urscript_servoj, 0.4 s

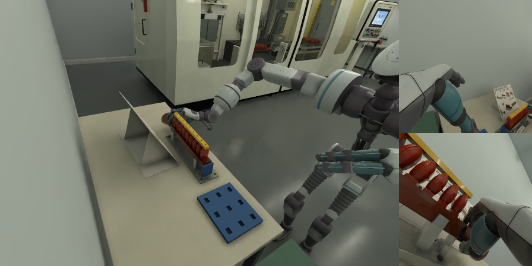R joints 42 88 -52 95 -58 -50 147, 697 -747 74, 79 -33 -52, 51 -13 85, 41, tips 17 28 153, 33 87 155, 9 93 153. L joints 81 40 -19 114 78 -67 42, 711 102 455, 7 -76 -65, -89 25 -38, 119, tips 21 14 152, 30 -130 154, 6 -130 154. Torso joints 445. Base. Camera 1212 187 769, -50 -64 -58, -82 56 9
servoj([0.7324, 1.5394, -0.9154, 1.6509, -1.0180, -0.8655, 2.5644]) # right
rq_move(166) # right
set_thumb([0.017, 0.028, 0.153]) # right
set_index([0.033, 0.087, 0.155]) # right
set_middle([0.009, 0.093, 0.153]) # right
servoj([1.4064, 0.6973, -0.3253, 1.9980, 1.3635, -1.1777, 0.7398]) # left
rq_move(0) # left
set_thumb([0.021, 0.014, 0.152]) # left
set_index([0.030, -0.130, 0.154]) # left
set_middle([0.006, -0.130, 0.154]) # left
set_torso([0.445])
set_base([0.000, 0.000, 0.0000])

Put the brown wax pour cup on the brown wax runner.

servoj([0.7304, 1.5416, -0.9144, 1.6709, -1.0109, -0.8682, 2.5607]) # right
rq_move(198) # right
set_thumb([0.027, 0.065, 0.141]) # right
set_index([0.031, 0.064, 0.148]) # right
set_middle([0.008, 0.080, 0.150]) # right
servoj([1.4052, 0.6984, -0.3238, 1.9983, 1.3649, -1.1773, 0.7390]) # left
set_base([0.000, 0.000, 0.0002])
